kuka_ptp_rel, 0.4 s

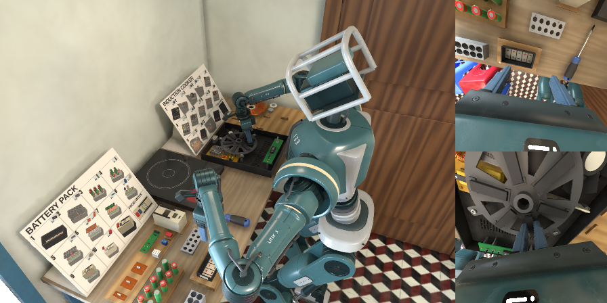R joints 75 57 -85 100 -93 93 12, 418 -293 861, -20 -2 -98, 51 -86 -9, 13. L joints 61 81 -52 134 -87 99 52, 312 313 970, 0 -1 -100, 1 -100 1, 80. Torso joints 372. Base. Camera -57 912 1856, 34 -69 -64, -91 -41 -4

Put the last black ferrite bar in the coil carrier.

R: PTP_REL {A1 0.27, A2 -0.65, A3 -0.77, A4 1.07, A5 -2.66, A6 0.41, A7 2.20}
R: GRIP(0.3)
L: PTP_REL {A1 0.00, A2 -0.09, A3 -0.02, A4 -0.08, A5 -0.04, A6 0.04, A7 0.00}
